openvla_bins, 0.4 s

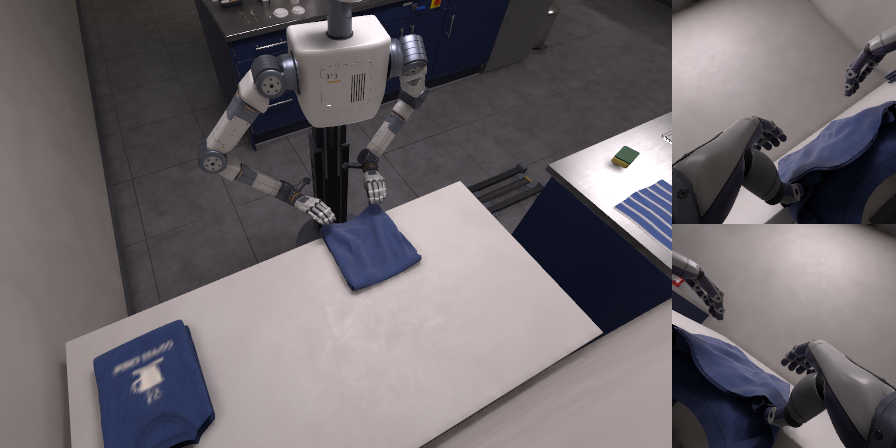R -33 -12 1396, 63 77 13, 42 -19 -89, 68, tips 15 6 125, 21 88 126, 4 88 125, -13 89 122, -27 90 109. L 144 -86 1449, 8 100 -3, -5 3 100, 68, tips 15 -5 124, 21 -89 125, 4 -88 125, -13 -89 122, -28 -91 108. Base. Camera 1183, 0 -59 -81

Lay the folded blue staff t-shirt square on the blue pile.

124 122 130 128 128 128 217 128 124 128 128 132 128 128 132 128 128 132 128 128 132 126 126 121 130 128 128 128 215 128 132 128 128 125 128 128 124 128 128 123 128 128 125 126 128 128 128
